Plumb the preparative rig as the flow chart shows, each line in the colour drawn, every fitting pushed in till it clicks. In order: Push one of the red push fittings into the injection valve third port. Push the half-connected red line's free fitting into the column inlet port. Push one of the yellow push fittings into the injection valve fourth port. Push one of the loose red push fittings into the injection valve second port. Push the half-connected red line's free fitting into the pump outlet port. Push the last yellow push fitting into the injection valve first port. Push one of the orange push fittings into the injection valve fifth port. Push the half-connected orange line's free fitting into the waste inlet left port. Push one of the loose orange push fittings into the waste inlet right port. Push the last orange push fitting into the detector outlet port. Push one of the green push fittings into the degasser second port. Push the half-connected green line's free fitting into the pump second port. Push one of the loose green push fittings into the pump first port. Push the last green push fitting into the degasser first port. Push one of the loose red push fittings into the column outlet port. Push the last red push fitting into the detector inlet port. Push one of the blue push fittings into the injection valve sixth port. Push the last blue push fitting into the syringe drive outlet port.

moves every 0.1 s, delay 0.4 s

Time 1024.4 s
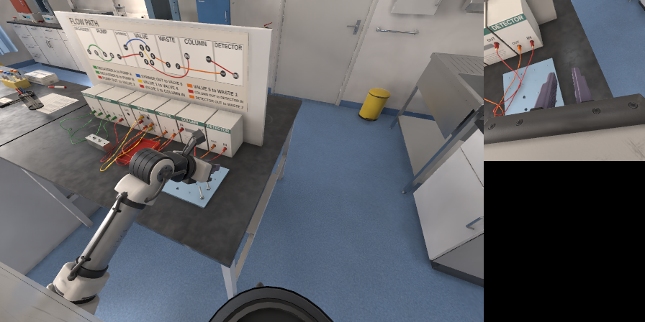C544 R477608358538564567587500450026e422612246 E520544

B509492500
B516485500
B522478500
B527472500
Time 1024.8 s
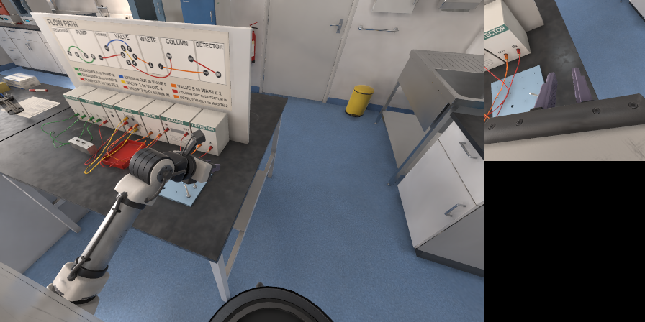C544 R478608358538564567587500450026e422613246 E520544

B532467500
B536464500
B540461500
B542458500
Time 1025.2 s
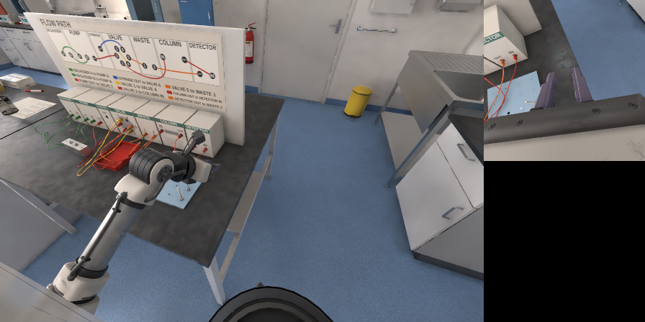C544 R478608358538564567587499450026e423613246 E520544

B543456500
B544456500
B544456500
B543457500
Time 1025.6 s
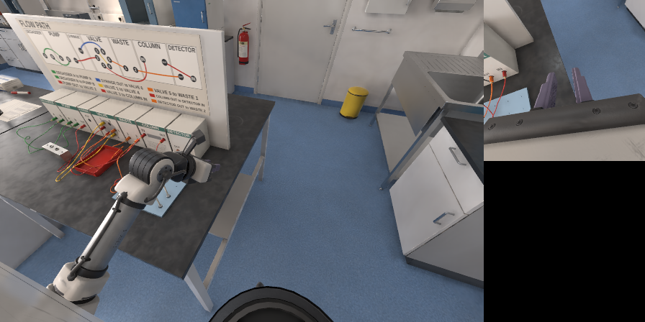C544 R478608358538564566587499450026e422613246 E520544

B541459500
B538462500
B534466500
B529471500
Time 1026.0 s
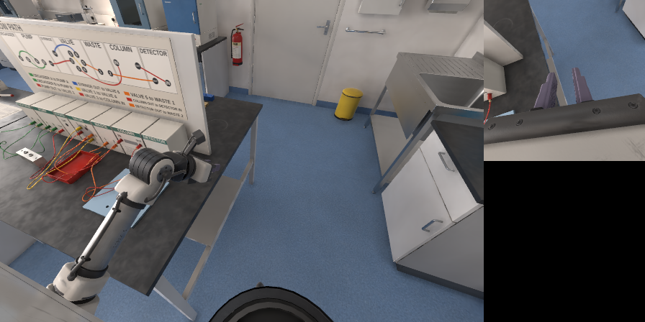C544 R478608358538564566587500450026e422612246 E520544

B524476500
B519482500
B513487500
hold
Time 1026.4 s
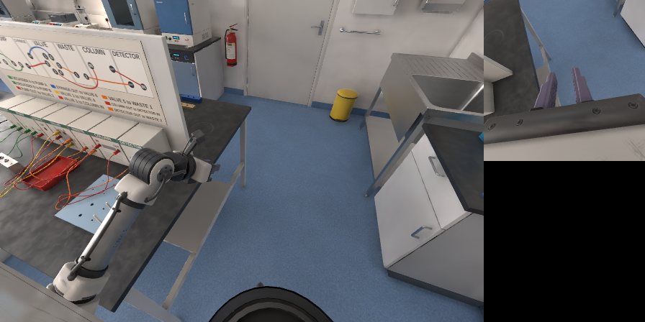C544 R477608358538564566587500450026e422612246 E520544

B503498500
B506500500
B513500500
B520500500
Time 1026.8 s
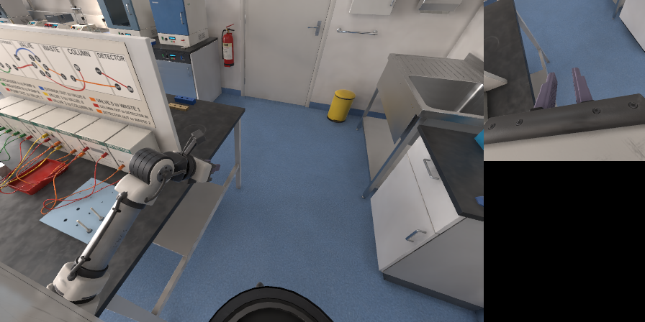C544 R477608358538564566587500450026e422612246 E520544

B527500500
B532500500
B538500500
B543500500
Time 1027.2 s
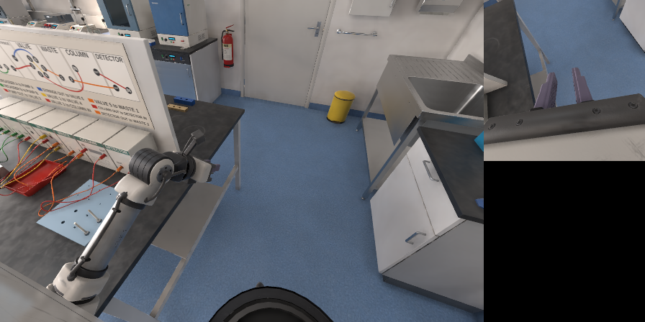C544 R477608358538564567587500450026e422613246 E520544

B549500500
B553500500
B558500499
B562500499
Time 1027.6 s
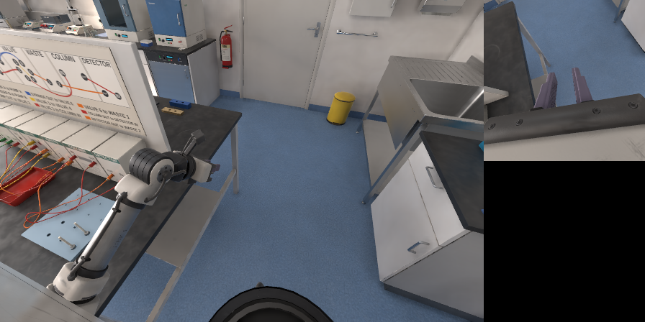C544 R478608358538564567587500450026e422613246 E520544

B566500500
B569500500
B572500500
B574500500
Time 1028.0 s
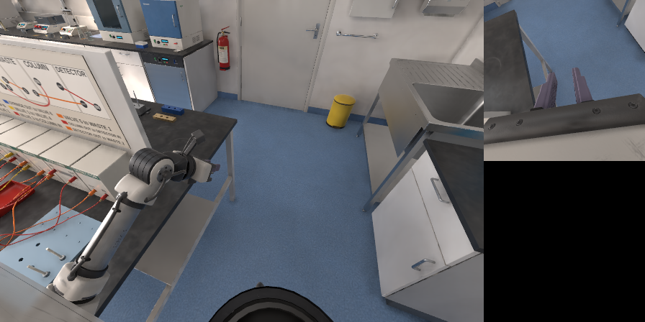C544 R478608358538564567587500450026e422613246 E520544

B576500500
B577500499
B578500499
B578500500
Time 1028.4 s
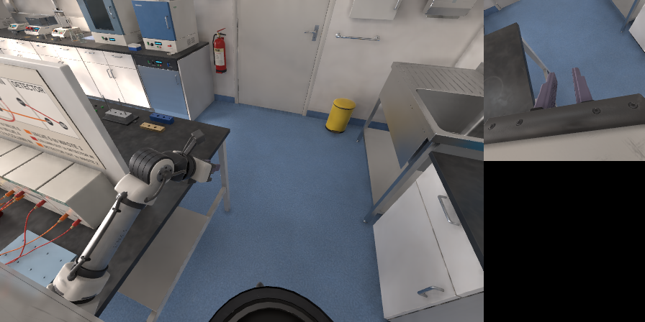C544 R478608358538564566587500450026e422612246 E520544

B578500500
B578500500
B576500500
B574500500
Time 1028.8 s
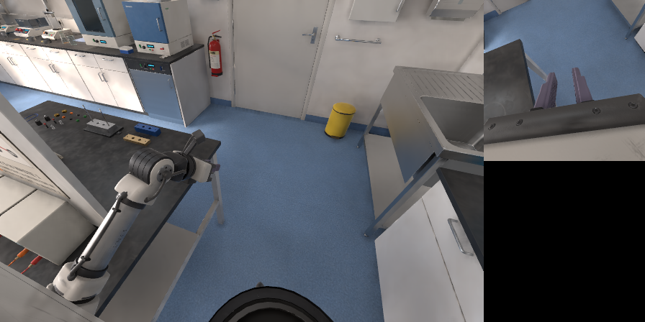C544 R477608358538564566587500450026e422612246 E520544

B572500499
B569500499
B565500500
B562500500
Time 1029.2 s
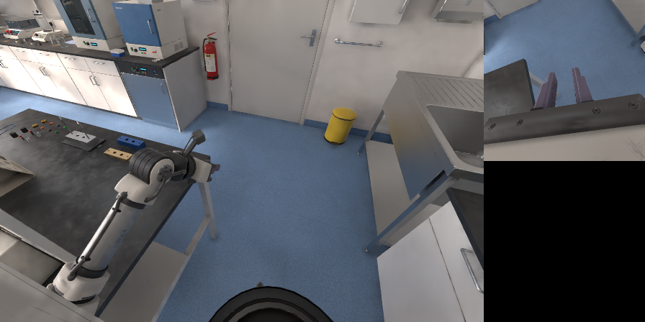C544 R477608358538564566587500450026e422612246 E520544

B558500500
B553500500
B548500500
B543500500
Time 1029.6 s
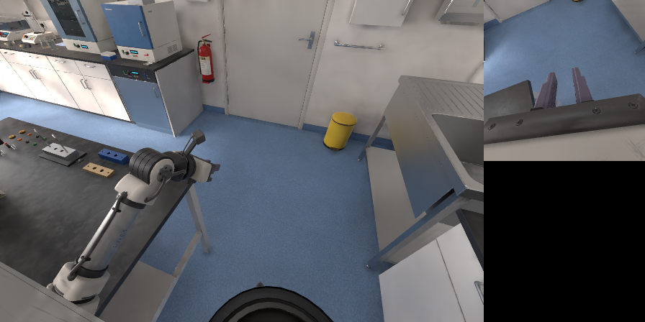C544 R478608358538564566587500450026e422612246 E520544

B537500500
B531500500
B525499499
B519500500
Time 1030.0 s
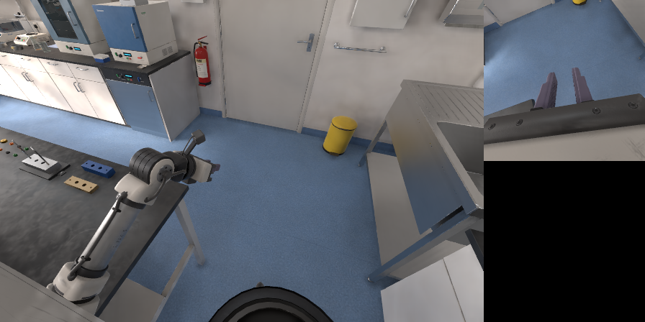C544 R478608358538564566587500450026e422612246 E520544

B513500500
hold
B504499500
B506499502
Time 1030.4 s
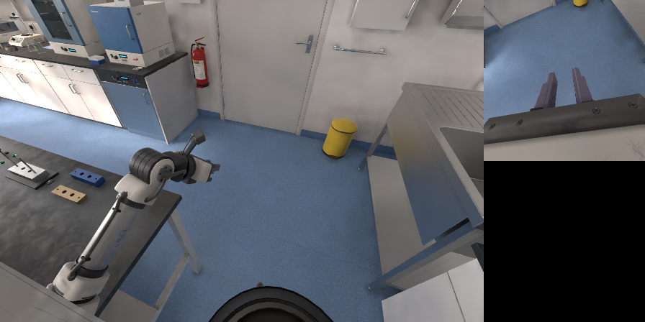C544 R477608358538564566587500450026e422612246 E520544

B513498504
B519496506
B526495507
B531494509
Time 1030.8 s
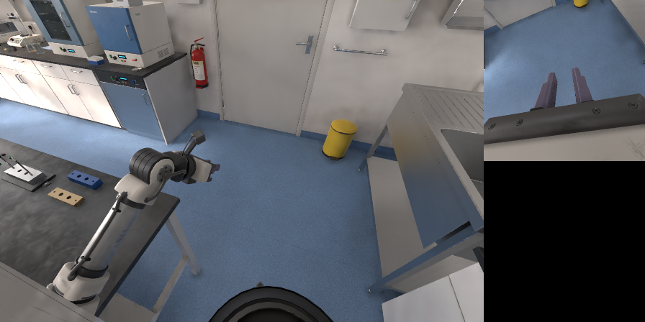C544 R478608358538564567587500450026e422613247 E520544

B537493510
B543492512
B548491514
B552490515
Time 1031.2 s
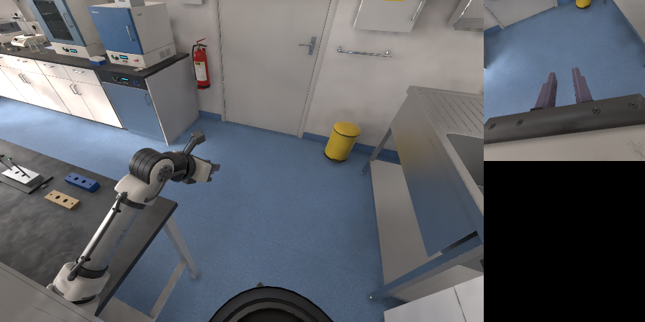C544 R477608358538564567587500450026e422613246 E520544

B557489516
B561489518
B565489519
B568488520
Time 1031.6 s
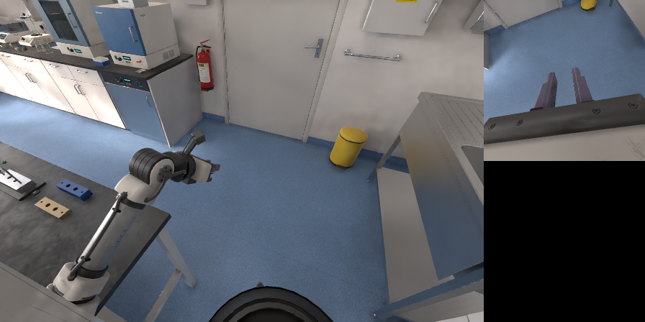C544 R478608358538564567587500450026e422613246 E520544

B571487520
B573487521
B574487522
B576487522
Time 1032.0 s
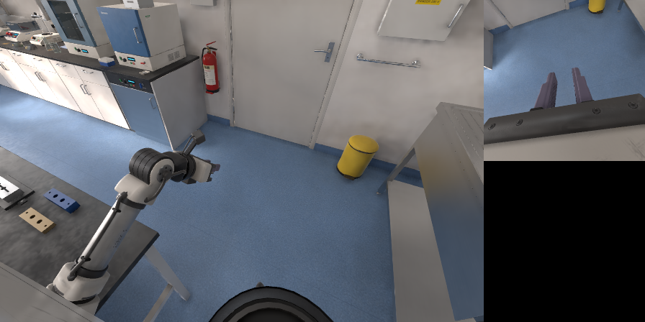C544 R478608358538564567587500450026e422613246 E520544

B577486522
B577486522
B577486523
B576487522
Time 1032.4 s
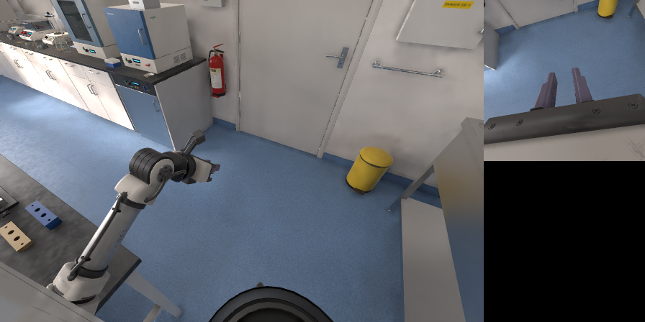C544 R478608358538564566587500450026e422612246 E520544

B575487522
B573487521
B571487521
B568487519
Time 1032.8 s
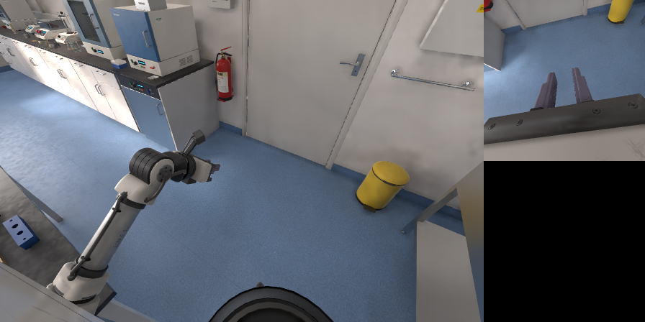C544 R478608358538564566587500450026e422612246 E520544

B565488519
B561489518
B557490517
B552490515
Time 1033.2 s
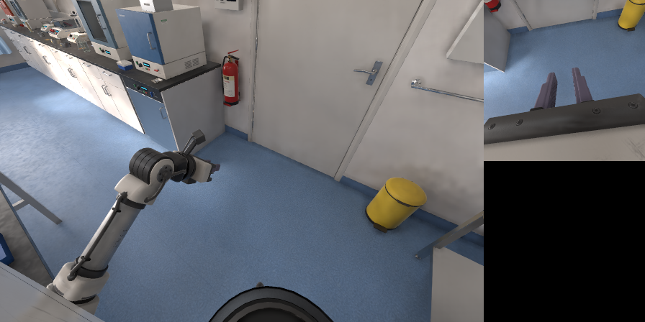C544 R477608358538564566587500450026e422612246 E520544

B547491513
B542492512
B537493511
B532494509
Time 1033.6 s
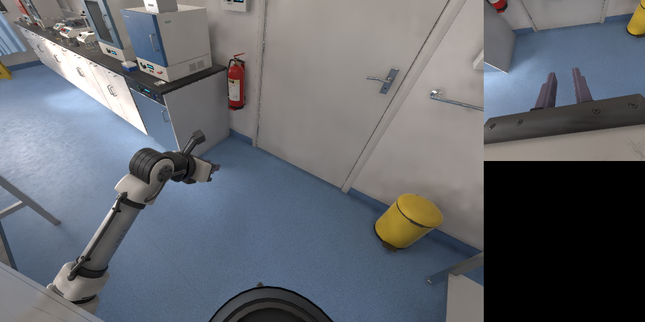C544 R478608358538564566587500450026e422612246 E520544

B526495507
B519496506
B513497504
hold
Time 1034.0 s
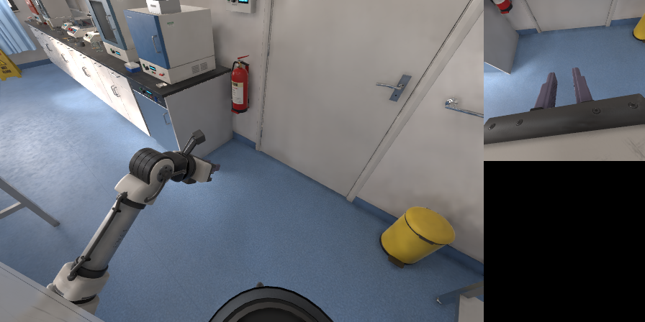C544 R477608358538564566587500450026e422612246 E520544

B503500502
B503499507
B506498513
B508497520
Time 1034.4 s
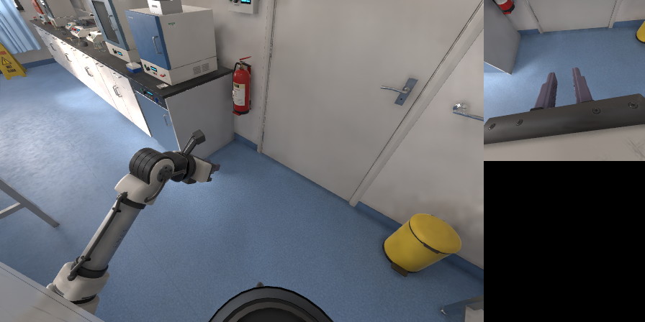C544 R477608358538564566587500450026e422612246 E520544

B511496527
B514495534
B516494540
B519493546
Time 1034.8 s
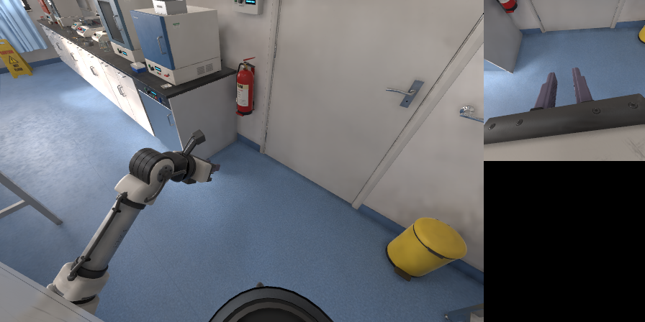C544 R477608358538564567587500450026e422612246 E520544

B521492551
B523491557
B525491562
B528490567
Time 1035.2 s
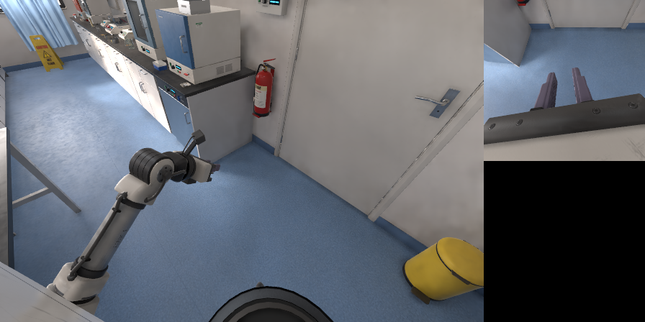C544 R477608358538564567587500450026e422613246 E520544

B530490571
B531490575
B532490579
B533489581
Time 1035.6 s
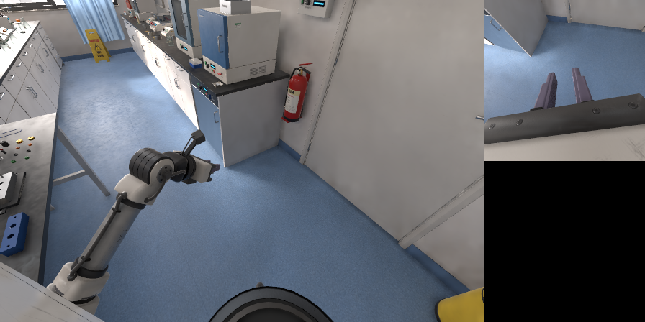C544 R478608358538564567587500450026e422613246 E520544

B534488584
B535488585
B535489587
B536489587
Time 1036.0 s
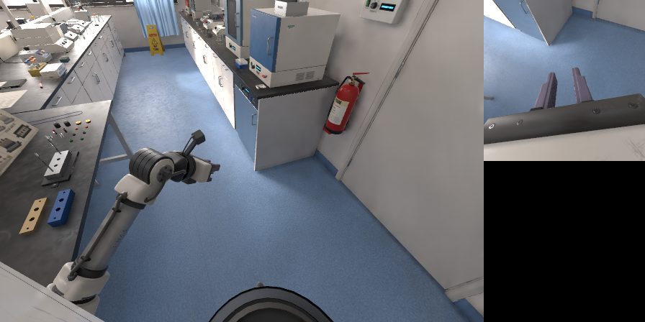C544 R478608358538564566587499450026e422613246 E520544

B536488588
B536488587
B535488586
B535489585
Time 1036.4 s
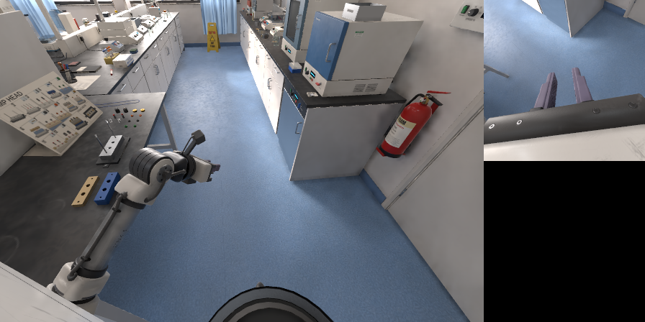C544 R478608358538564566587500450026e422613246 E520544

B534489583
B533489580
B531489577
B530490574
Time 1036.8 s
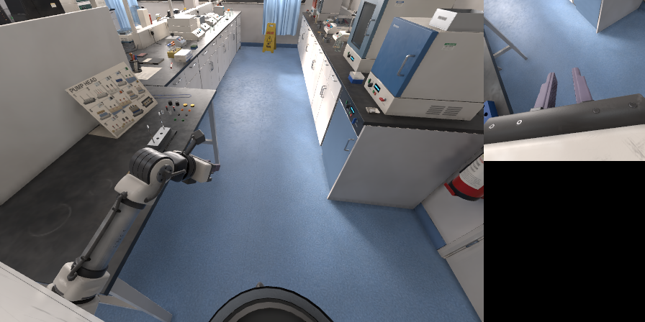C544 R478608358538564566587500450026e422613246 E520544

B529490570
B527491565
B525491560
B522492555
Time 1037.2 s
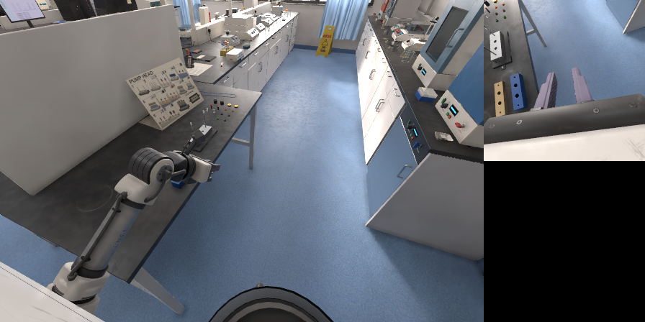C544 R477608358538564566587500450026e422613246 E520544

B520492550
B517494544
B515494538
B513495531
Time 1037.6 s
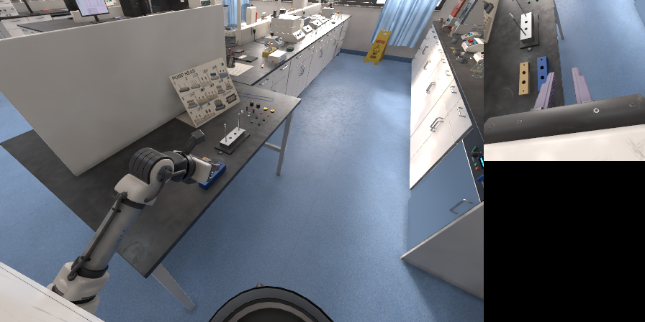C544 R478608358538564566587499450026e422613246 E520544

B510496525
B507497518
B504498511
hold
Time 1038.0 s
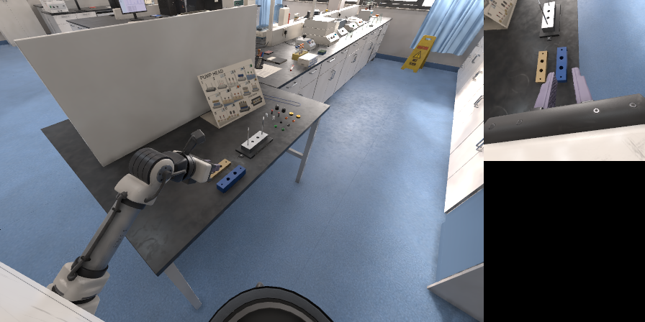C544 R478608358538564566587499450026e422613246 E520544

B501499501
B502498501
B503496502
B504494503
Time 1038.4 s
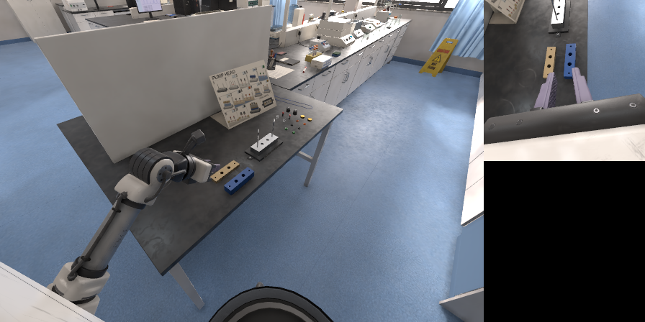C544 R477608358538564566587500450026e422613246 E520544

B505492504
B507491506
B508489507
B509488507
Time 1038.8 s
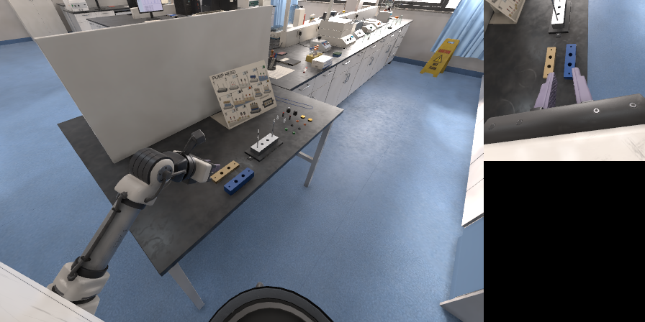C544 R478608358538564566587500450026e422612246 E520544

B509486508
B511484509
B512482510
B513481510
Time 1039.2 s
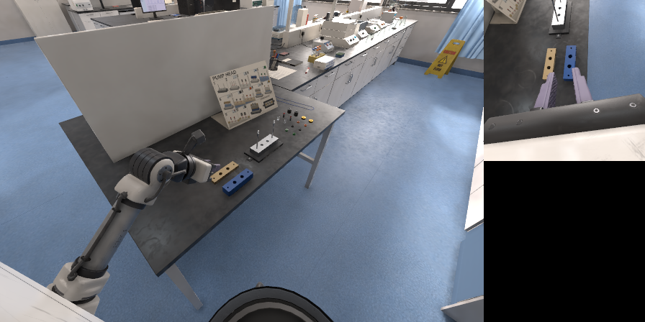C544 R478608358538564566587500450026e422612246 E520544

B514480511
B515478512
B516477513
B517475514
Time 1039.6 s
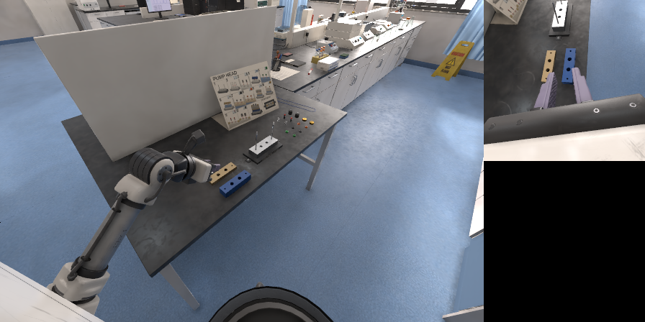C544 R477608358538564566587500450026e422612246 E520544

B519474515
B520472516
B521471517
B521469517
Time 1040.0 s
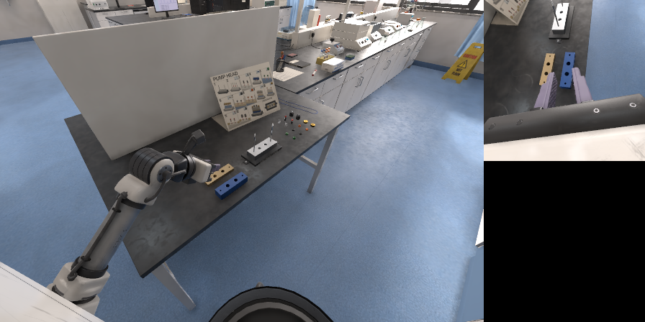C544 R478608358538564567587500450026e422613246 E520544

B522468518
B523467518
B524466519
B525465520
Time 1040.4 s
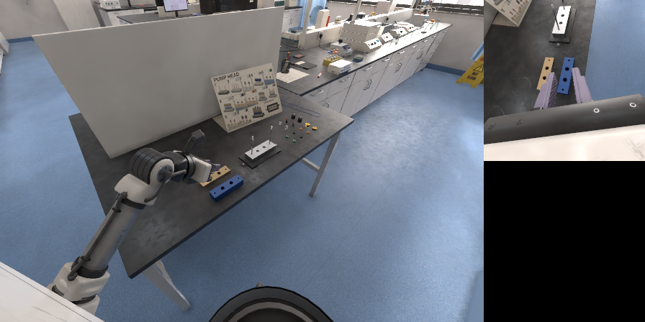C544 R478608358538564566587500450026e422613246 E520544

B526463521
B527462521
B528461522
B528461523
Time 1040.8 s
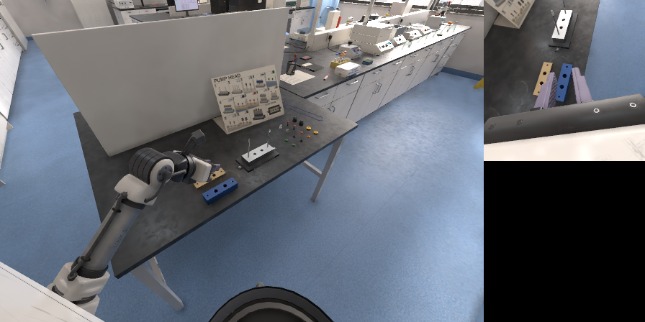C544 R478608358538564566587500450026e422613246 E520544

B529459523
B529458523
B530457524
B531457525
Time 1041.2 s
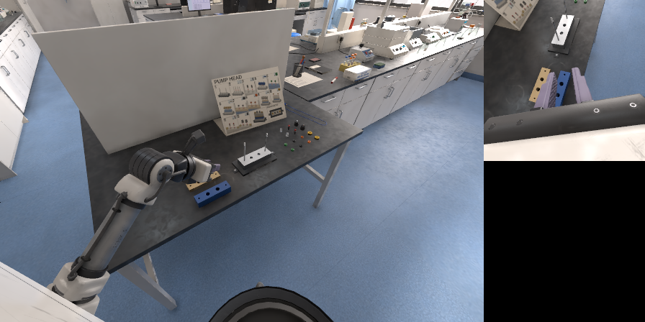C544 R477608358538564566587500450026e422613246 E520544

B532456525
B532456525
B532455526
B533454526
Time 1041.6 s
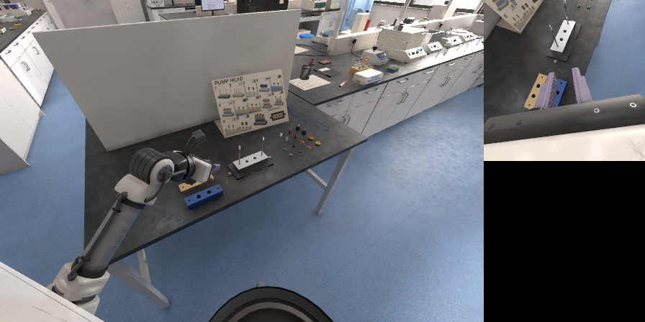C544 R478608358538564567587500450026e422613246 E520544

B533453526
B534453526
B534452527
B534452528
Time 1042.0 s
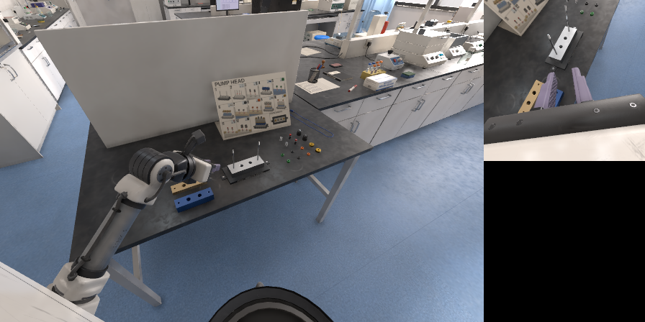C544 R478608358538564567587500450026e422613246 E520544

B534452528
B535451528
B535451527
B535451527
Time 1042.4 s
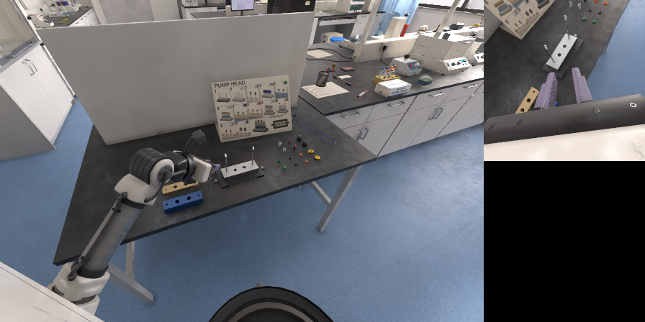C544 R478608358538564566587500450026e422613246 E520544

B535451528
B536451528
B536451528
B535451528
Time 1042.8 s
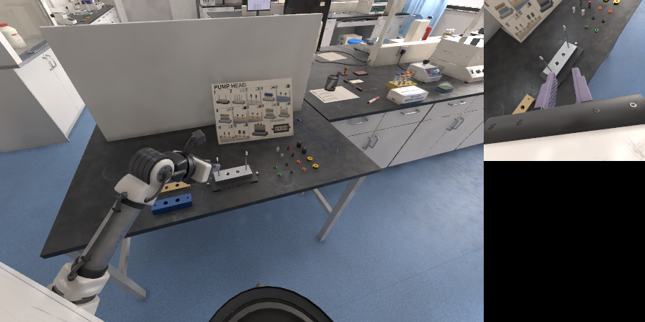C544 R477608358538564566587500450026e422613246 E520544

B535451528
B535451528
B535451527
B534451527
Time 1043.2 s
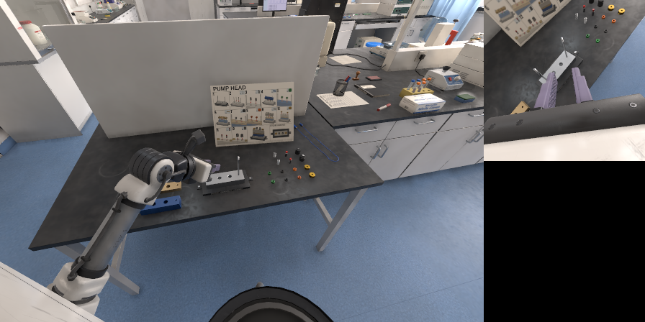C544 R477608358538564566587500450026e422612246 E520544

B534452527
B534453528
B534453527
B534453526
